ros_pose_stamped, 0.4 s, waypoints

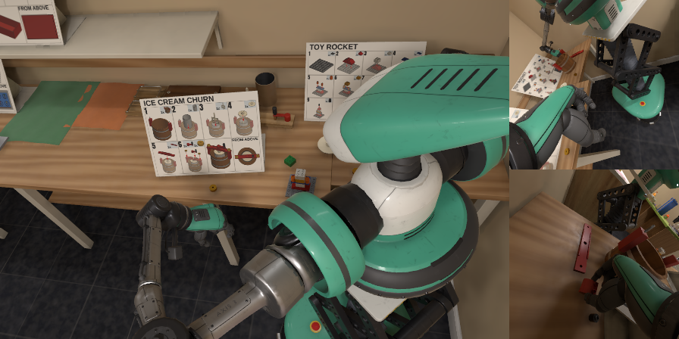R 264 -602 47, 0 0 -100, -48 88 0, 14, tips 15 26 124, 15 66 125, 7 44 67, -10 40 59, -21 40 53. L 275 316 222, 0 0 -100, 26 97 0, 29, tips 15 -16 124, 15 -77 125, 6 -43 74, -10 -40 66, -22 -39 59. Base. Camera -188 397 1076, 54 -27 -79, -58 -81 -12
right_pose: {position: {x: 0.2644, y: -0.6024, z: 0.0472}, orientation: {x: 0.249, y: -0.968, z: -0.001, w: 0.000}}
right_gripper: {position: 0.0139}
right_thumb: {thumb_x: 0.0151, thumb_y: 0.0261, thumb_z: 0.1242}
right_index: {index_x: 0.0151, index_y: 0.0657, index_z: 0.1252}
right_middle: {middle_x: 0.0068, middle_y: 0.0441, middle_z: 0.0666}
right_ring: {ring_x: -0.0096, ring_y: 0.0398, ring_z: 0.0590}
right_little: {little_x: -0.0213, little_y: 0.0401, little_z: 0.0535}
left_pose: {position: {x: 0.2750, y: 0.3162, z: 0.2215}, orientation: {x: 0.131, y: 0.991, z: -0.002, w: 0.001}}
left_gripper: {position: 0.0292}
left_thumb: {thumb_x: 0.0151, thumb_y: -0.0159, thumb_z: 0.1242}
left_index: {index_x: 0.0148, index_y: -0.0770, index_z: 0.1254}
left_middle: {middle_x: 0.0064, middle_y: -0.0432, middle_z: 0.0738}
left_ring: {ring_x: -0.0096, ring_y: -0.0399, ring_z: 0.0658}
left_little: {little_x: -0.0216, little_y: -0.0393, little_z: 0.0593}
base: {forward: 0.0000, left: 0.0000, turn_left: 0.000}

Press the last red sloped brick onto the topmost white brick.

right_pose: {position: {x: 0.2675, y: -0.5990, z: 0.0750}, orientation: {x: 0.245, y: -0.970, z: 0.001, w: 0.001}}
right_gripper: {position: 0.0003}
right_thumb: {thumb_x: 0.0192, thumb_y: 0.0636, thumb_z: 0.1082}
right_index: {index_x: 0.0222, index_y: 0.0289, index_z: 0.1073}
right_middle: {middle_x: 0.0068, middle_y: 0.0441, middle_z: 0.0629}
right_ring: {ring_x: -0.0097, ring_y: 0.0408, ring_z: 0.0567}
right_little: {little_x: -0.0214, little_y: 0.0413, little_z: 0.0510}
left_pose: {position: {x: 0.2747, y: 0.3160, z: 0.2215}, orientation: {x: 0.131, y: 0.991, z: -0.001, w: 0.001}}
left_gripper: {position: 0.0296}
left_thumb: {thumb_x: 0.0150, thumb_y: -0.0160, thumb_z: 0.1242}
left_index: {index_x: 0.0148, index_y: -0.0769, index_z: 0.1254}
left_middle: {middle_x: 0.0064, middle_y: -0.0441, middle_z: 0.0732}
left_ring: {ring_x: -0.0097, ring_y: -0.0407, ring_z: 0.0649}
left_little: {little_x: -0.0213, little_y: -0.0392, little_z: 0.0588}
